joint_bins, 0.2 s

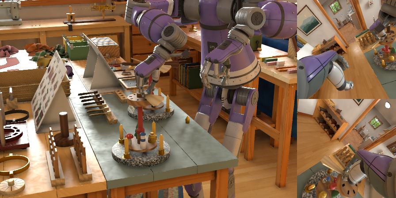R joints 111 -1 -102 75 57 -90 94, 556 63 249, -2 -16 -99, 95 -30 3, 0, tips 15 36 124, 16 56 125, 6 45 63, -10 43 55. L joints 103 75 -78 103 84 -59 10, 517 324 327, 2 -2 -100, -94 34 -2, 44, tips 15 -17 124, 23 -76 125, 7 -76 125, -10 -40 66. Torso joints 483. Base. Camera 1581 1000 701, -70 -63 -32, -67 75 -2

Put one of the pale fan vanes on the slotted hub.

126 128 127 128 126 129 129 1 128 128 128 128 128 128 128 128 128 128 128 128 128 128 128 128 128 128 128 117 128 128 128 128 128 128 128 128 128 128 128 128 128 128 128 128
